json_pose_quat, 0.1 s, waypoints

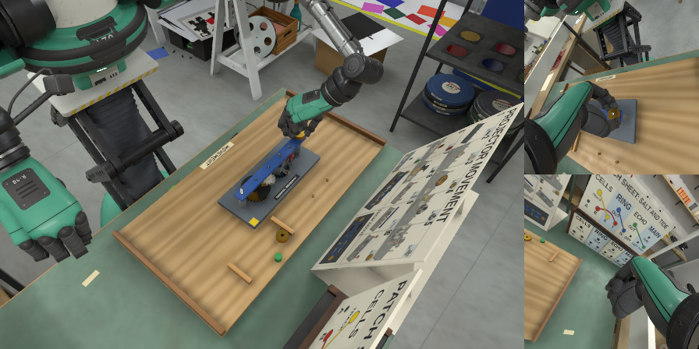R 531 -279 263, 0 0 -100, 100 0 0, 0, tips 21 44 80, 17 48 124, 6 44 75, -10 40 66, -22 38 59. L 511 224 97, 1 0 -100, 79 61 1, 18, tips 16 -30 124, 23 -63 125, 6 -65 125, -10 -43 56, -22 -41 51. Base. Camera 875 -282 724, -43 44 -79, 71 70 1
{"right": {"position": [0.531, -0.279, 0.263], "rotation": [0.001, -0.706, -0.708, -0.001], "gripper": 0.000, "thumb": [0.021, 0.044, 0.080], "index": [0.017, 0.048, 0.124], "middle": [0.006, 0.044, 0.075], "ring": [-0.010, 0.040, 0.066], "little": [-0.022, 0.038, 0.059]}, "left": {"position": [0.511, 0.224, 0.097], "rotation": [0.004, 0.440, 0.898, 0.002], "gripper": 0.018, "thumb": [0.016, -0.030, 0.124], "index": [0.023, -0.063, 0.125], "middle": [0.006, -0.065, 0.125], "ring": [-0.010, -0.043, 0.056], "little": [-0.022, -0.041, 0.051]}, "base": [0.000, 0.000, 0.000]}

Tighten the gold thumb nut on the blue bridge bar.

{"right": {"position": [0.531, -0.280, 0.263], "rotation": [-0.001, -0.701, -0.713, 0.001], "index": [0.017, 0.047, 0.125], "little": [-0.022, 0.038, 0.060]}, "left": {"position": [0.511, 0.223, 0.098], "rotation": [0.000, 0.639, 0.769, 0.003], "gripper": 0.003, "thumb": [0.016, -0.060, 0.111], "index": [0.021, -0.048, 0.120], "middle": [0.005, -0.049, 0.117], "ring": [-0.010, -0.044, 0.055], "little": [-0.021, -0.041, 0.051]}, "base": [0.000, 0.000, -0.001]}
